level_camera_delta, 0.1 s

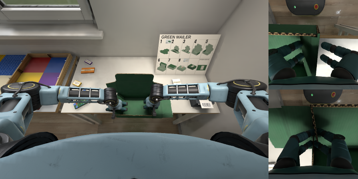R 111 660 217, 0 100 1, -100 0 0, 0, tips 18 1 127, 19 14 128, -19 6 125, -19 -7 125. L -112 674 204, 4 100 0, -100 4 1, 41, tips 19 25 110, 19 -32 116, -19 -32 116, -19 26 110. Base. Head 0 62. Camera 1473, 0 88 47, 100 0 0

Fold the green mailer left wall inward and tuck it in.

R501503500500500500500t501515490i500481491m500485491r500515491 L497503501500500505496t500496500i500499500m500500500r500496499
